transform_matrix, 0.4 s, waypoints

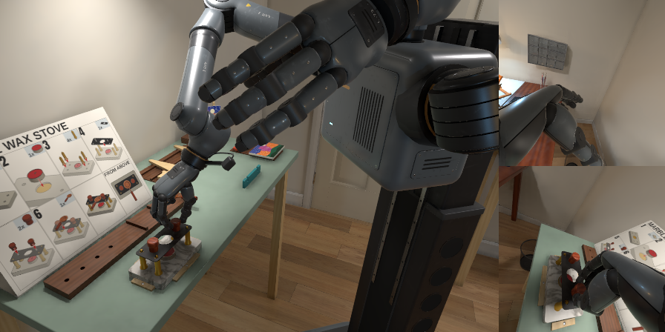R 482 -104 90, 0 0 -100, 96 29 0, 16, tips 17 30 123, 25 64 124, 6 62 124, -13 40 63. L 427 263 485, 71 -34 -61, -47 -88 -5, 96, tips 17 13 122, 29 -106 123, 6 -107 125, -18 -107 121. Base. Camera 506 568 563, -25 -86 -45, -96 27 3
right matrix: -0.293 0.956 -0.001 0.482 0.956 0.293 0.001 -0.104 0.001 -0.001 -1.000 0.090; gripper: 0.016; thumb: 0.017 0.030 0.123; index: 0.025 0.064 0.124; middle: 0.006 0.062 0.124; ring: -0.013 0.040 0.063
left matrix: 0.521 -0.469 0.713 0.427 -0.325 -0.881 -0.343 0.263 0.790 -0.053 -0.611 0.485; gripper: 0.096; thumb: 0.017 0.013 0.122; index: 0.029 -0.106 0.123; middle: 0.006 -0.107 0.125; ring: -0.018 -0.107 0.121
base: 0.000 0.000 0.000

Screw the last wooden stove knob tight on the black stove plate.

right matrix: 0.220 0.976 -0.003 0.484 0.976 -0.220 -0.001 -0.102 -0.001 -0.003 -1.000 0.090; gripper: 0.002; thumb: 0.018 0.040 0.120; index: 0.025 0.060 0.123; middle: 0.006 0.056 0.121; ring: -0.013 0.040 0.059
left matrix: 0.525 -0.467 0.711 0.426 -0.323 -0.883 -0.341 0.263 0.787 -0.050 -0.615 0.485; index: 0.029 -0.106 0.124
